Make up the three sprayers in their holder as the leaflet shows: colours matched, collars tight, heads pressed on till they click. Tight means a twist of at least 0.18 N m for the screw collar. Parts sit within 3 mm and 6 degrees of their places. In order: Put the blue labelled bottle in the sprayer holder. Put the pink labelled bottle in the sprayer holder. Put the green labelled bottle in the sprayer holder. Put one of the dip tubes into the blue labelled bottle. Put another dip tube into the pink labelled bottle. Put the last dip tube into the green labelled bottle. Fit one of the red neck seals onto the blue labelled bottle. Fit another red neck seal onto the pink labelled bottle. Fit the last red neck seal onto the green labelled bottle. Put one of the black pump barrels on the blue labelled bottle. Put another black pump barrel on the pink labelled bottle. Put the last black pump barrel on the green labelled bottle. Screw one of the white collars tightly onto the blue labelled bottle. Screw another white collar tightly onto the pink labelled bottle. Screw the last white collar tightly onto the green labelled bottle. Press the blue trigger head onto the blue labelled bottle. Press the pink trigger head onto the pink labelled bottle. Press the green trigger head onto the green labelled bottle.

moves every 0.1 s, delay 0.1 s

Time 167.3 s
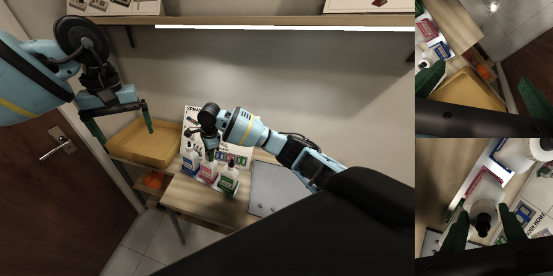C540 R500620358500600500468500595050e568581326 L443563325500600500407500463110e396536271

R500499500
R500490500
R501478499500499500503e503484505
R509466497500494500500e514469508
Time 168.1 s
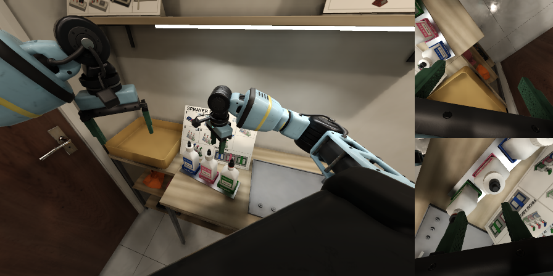C540 R514603354500600501446499584053e585564327 L443563325500600500407500463110e396536271

R561508485499471500500e559496474
R561513485499470500500
R559516484499470500500
R557518483500470500500
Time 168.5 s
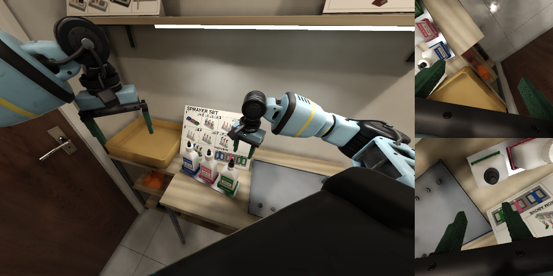C540 R537607348500600500418500557053e604562318 L443563325500600500407500463110e395537271

R558522482500470499500
R559522483500470499500
R559521484499470500500
R559521485499470500500
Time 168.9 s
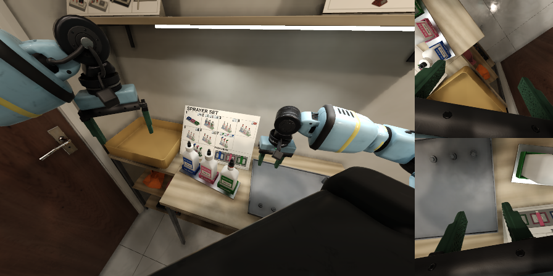C540 R566617339500600500400500509053e629555294 L443563325500600500407500463110e395536271

R558521486500470500500
R557518486500470500500
R557515486500470500500
R558515485500470500500
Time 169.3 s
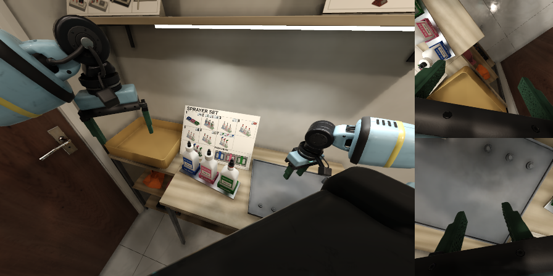C540 R589624334500600500405500469053e636546280 L443563325500600500407500463110e395536271

R559516483500470499500
R561516483500470499500
R561516483500470500500e503487477
R561518481500470500500e502491481
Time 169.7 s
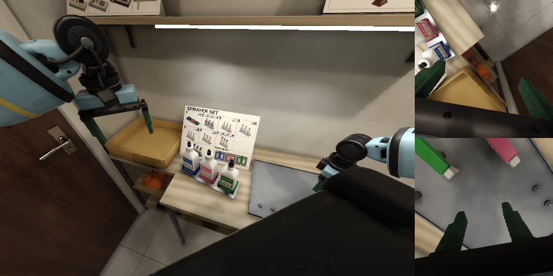C540 R615631327500600500428500431053e639536267 L443563325500600500407500463110e395536271

R561520479500469500500e501494486
R560521480500470500500e501500490
R557519483501472500500e502505493
R552518484501477499500e502508497
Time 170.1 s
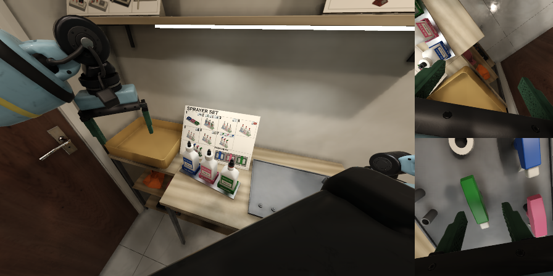C540 R642640318499600500465500406053e639534260 L443563325500600500407500463110e395536271

R548517486500482499500
R538514489500488499500
R527509493500494500500
R513505496
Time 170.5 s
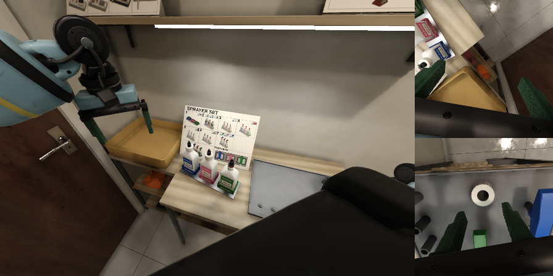C540 R662647312500600500488500401053e640539260 L443563325500600500407500463110e395536271

R504502499
R500500500500500499500
hold
hold
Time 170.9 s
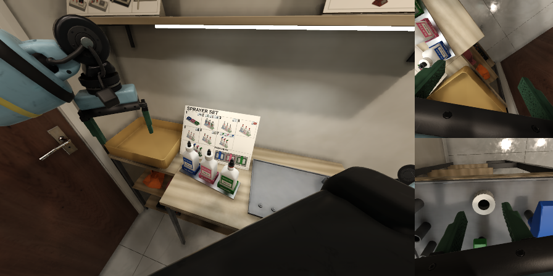C540 R663648312500600500489500401053e640540261 L443563325500600500407500463110e395536271

R501507500
R501514499
R501519500
R501520500
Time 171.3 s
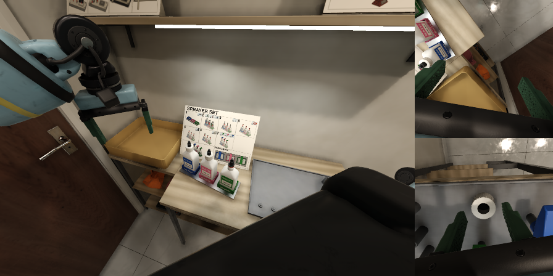C540 R663652311500600500488500401053e640541262 L443563325500600500407500463110e395536271

R501516500
R501510500
R500505500
hold
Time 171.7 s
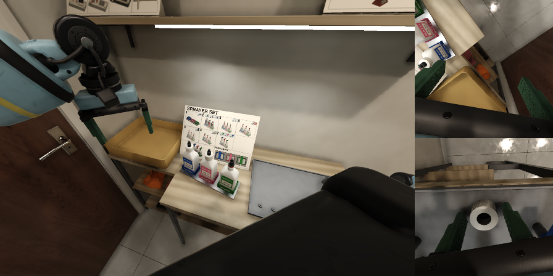C540 R663658311500600500488500401053e640545267 L443563325500600500407500463110e395536271

hold
R500500500500500500460
R500500500500500500460
R500500500500500500460
R500500500500500500463
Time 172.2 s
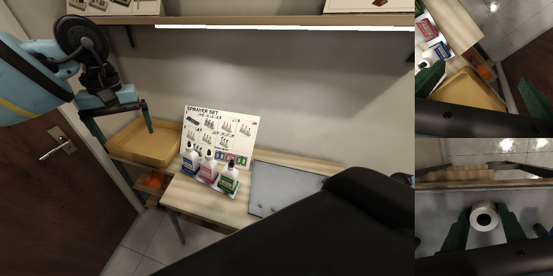C540 R663658311500600500488500401037e640545267 L443563325500600500407500463110e396536271

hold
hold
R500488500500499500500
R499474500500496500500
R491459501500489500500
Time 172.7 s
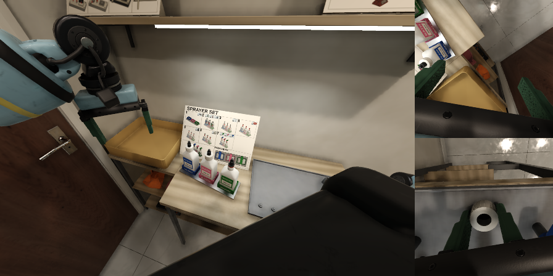C540 R663656312500600500489500401037e640544266 L443563325500600500407500463110e395536271

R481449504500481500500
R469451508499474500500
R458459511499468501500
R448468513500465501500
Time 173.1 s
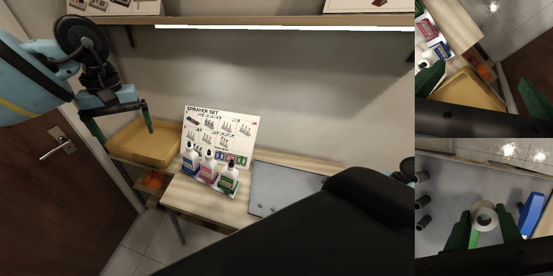C540 R656636314501600500516500401038e640533255 L443563325500600500407500463110e396536272

R443475513500465501500e499495496
R440480512499465500500e500500503
R439483513500465500500e500503511
R437485513500465501500e501508515
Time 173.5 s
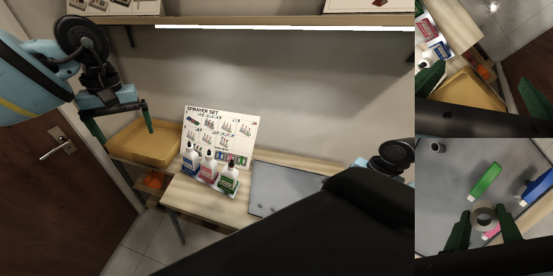C540 R632624319501600500564500423037e639530253 L443563325500600500407500463110e396536271

R437486513499465501500
R439487515499465501500
R441488517500465501500
R441489516500465500500
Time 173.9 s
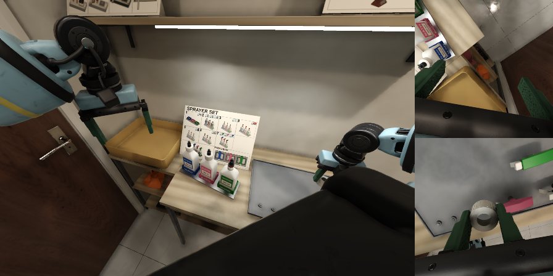C540 R604618325500600500594500467037e639535263 L443563325500600500407500463110e396536272

R439489514500465500500
R438490514500466501500
R438490514500466501500
R438491515500465500500
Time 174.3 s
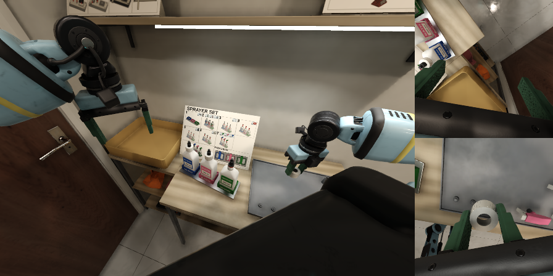C540 R577613332500600500598500520037e635547282 L443563325500600500407500463110e395536272

R437491515500465500500
R439488515500466500500e458525551
R439486514500467500500
R440487512500472500500
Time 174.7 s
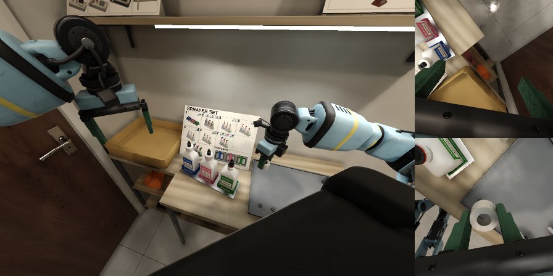C540 R550608338500600500574500567037e619561305 L443563325500600500407500463110e395536271

R443489511500478500500
R457491510500487501500
R472494508500494501500e475496515
R487497504e489493507
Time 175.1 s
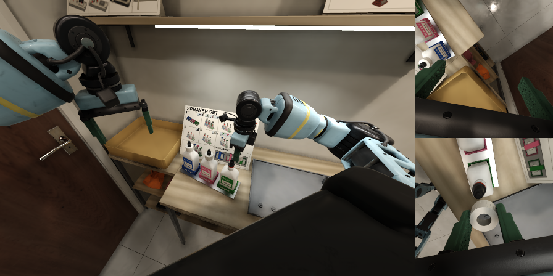C540 R527603343500600499548500588037e599565321 L443563325500600500407500463110e396536271

hold
hold
hold
R500508501
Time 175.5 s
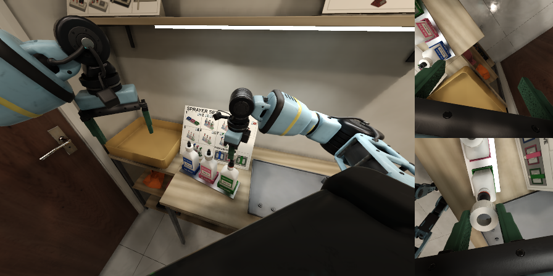C540 R523602345500600499546501589037e595564323 L443563325500600500407500463110e395536272

R499516501
R499521500500498500500
R499523499500496500500
R500519500500496500500
